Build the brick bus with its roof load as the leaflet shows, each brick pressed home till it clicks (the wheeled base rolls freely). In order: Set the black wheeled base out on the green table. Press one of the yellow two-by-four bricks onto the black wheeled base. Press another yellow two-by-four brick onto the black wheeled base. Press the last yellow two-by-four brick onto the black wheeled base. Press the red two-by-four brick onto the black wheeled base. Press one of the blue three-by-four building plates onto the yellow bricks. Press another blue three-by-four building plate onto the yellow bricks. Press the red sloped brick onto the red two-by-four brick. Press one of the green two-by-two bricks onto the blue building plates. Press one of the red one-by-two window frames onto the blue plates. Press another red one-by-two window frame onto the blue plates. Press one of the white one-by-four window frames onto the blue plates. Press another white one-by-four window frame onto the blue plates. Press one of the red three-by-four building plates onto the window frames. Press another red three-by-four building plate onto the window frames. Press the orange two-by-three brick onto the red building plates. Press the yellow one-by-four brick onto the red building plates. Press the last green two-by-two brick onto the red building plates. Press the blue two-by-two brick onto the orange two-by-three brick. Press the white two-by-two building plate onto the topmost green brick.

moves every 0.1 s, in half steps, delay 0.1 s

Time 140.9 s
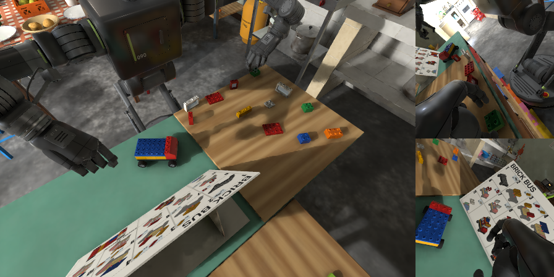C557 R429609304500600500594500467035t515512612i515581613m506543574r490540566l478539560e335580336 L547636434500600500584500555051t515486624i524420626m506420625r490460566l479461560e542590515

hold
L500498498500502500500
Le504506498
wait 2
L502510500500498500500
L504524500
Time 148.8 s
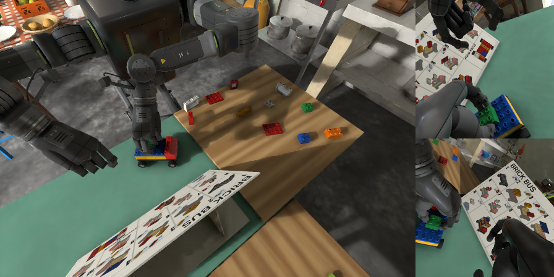C557 R429609304500600500594500467035t515512612i515581613m506543574r490540566l478539560e335580335 L450631330500600499499501600025t515474624i525434625m506433625r490457556l478458551e520577393

L502516504t505462483
L502510504
L502504504500500498500
L502502504
hold
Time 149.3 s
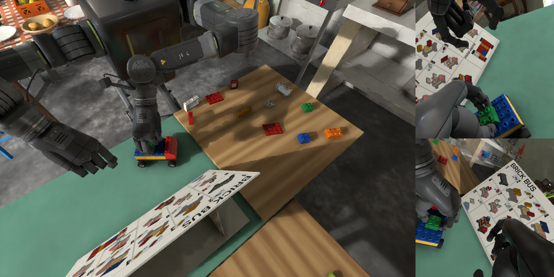C557 R429609304500600500594500467035t515512612i515581613m506543574r490540566l478539560e335580335 L450631330500600499499501600025t515474624i525434625m506433625r490457556l478458551e520577393

hold
hold
Rt500499500i500501501
Rt501495506i499507507
Rt503487510i499515511
Rt498481510i500520509
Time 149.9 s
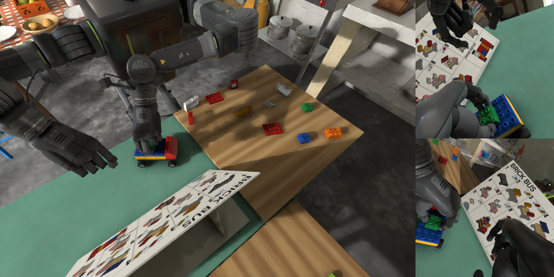C557 R429609304500600500594500467040t516509615i515586617m506543574r490540566l478539560e335580335 L450631330501600499499501600025t515474624i525434625m506433625r490457556l478458551e520577393

Rt497482506i501516504
Rt500489502
Rt501495500
Rt501498500
hold
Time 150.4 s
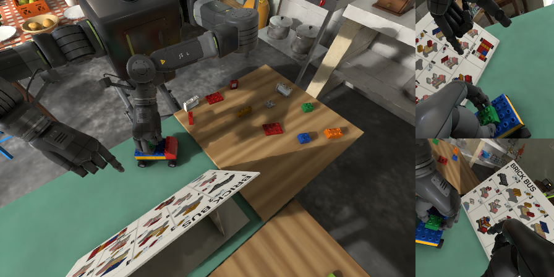C557 R429609304500600500594500467071t516488623i515605624m506543574r490540566l478539560e335580335 L450631330501600499499501600025t515474624i525434625m506433625r490457556l478458551e520577393

hold
Rt499504501i500490502 L500500504t501480494i498511497m499510496
Rt500510501i500489501 L500498504t500501500i500501500m500501500
Rt500515501i500486501 Li500499500m500499500
Rt500513500i500488500 Lt500501500i500498500m500498500
Rt500511500i500487500 L500498504t500501500i500498500m500498500
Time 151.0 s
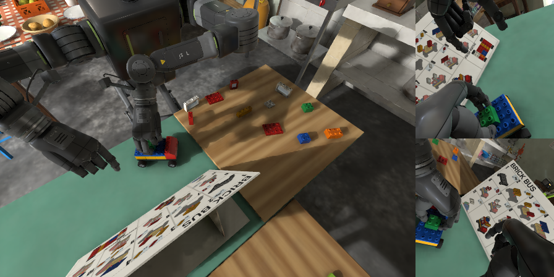C557 R429609303500600500594500467052t516500625i515592625m506543574r490540566l478539560e335580335 L450631330501600499499501600029t515476624i525432626m506432626r490457556l478458551e520577393

Rt500511500i500495500 L500494502t500502500i500498500m500498500
Rt500507500i500495500 L500474502t500508500i500492500m500492500r500502503l500501503
Rt500505500i500497500 L502452502500502500500t500507500i499492500m500492500r500503504
Rt499500500i500497500 L514438503500508500500t500505500i499494500m500495500r500502507l501502506
Rt500505500i500493500m500500499r500500499l501500499 L530434506500516500500
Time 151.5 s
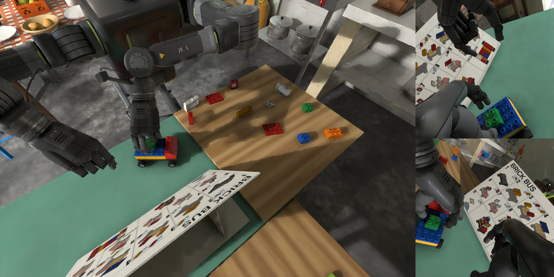C557 R429609304500600500594500467035t515512624i515581625m506543574r490540566l478539560e335580335 L451623330501600500501500600045t515483624i525423626m506423626r490460560l478460554e521573394

Rt500499500i500499500m500500501r500500501l501500500 L560434507500530502500i499500500r500500504l500500503
R504498506t500504500i500496500m500500499r501500500 L588438509500544502500l500500502e573494558
R517496523500504500500t500499500i500503500m500500501r500500501 L610452510500556500500t500499500r500500502l500500502e581514566
R534494542500510500500 L620462512500562500500r500500502
R551496565500522500500t500499500 L620476512500560500500
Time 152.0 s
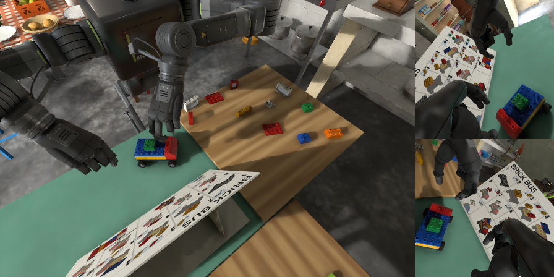C557 R431609306500600500594500465031t515514624i515578625m506543574r490540566l479539560e336579335 L470610331500600500535500594045t515483624i524423626m506423626r490460565l478461559e535573405

R564500581500534500500 L612484510500554500500
R571506592500546502500 L592494509500542500500
R575510596500554500500e594420463 L574500508500530500500
R575514596500558500500e628408465 L554506507500518498500
R575518598500562500500e662398474 L540508506
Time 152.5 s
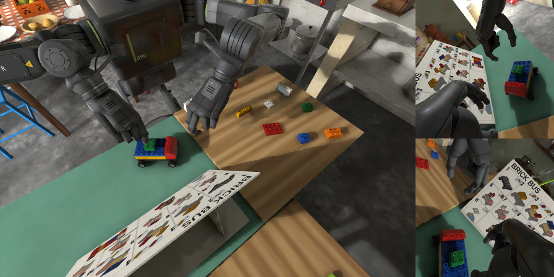C557 R449611327500600500575500434033t515513624i515580625m506543574r490540566l479539560e350567328 L494608333499600500567501574044t515483624i524423626m506423626r490460566l478461559e545582415

R579526600500564500500e695404488 L524506505
R581532600500566498500e718418513 L510502503
R577540598502562498500e716444537
R573544594500556500500
R560546579500544500500
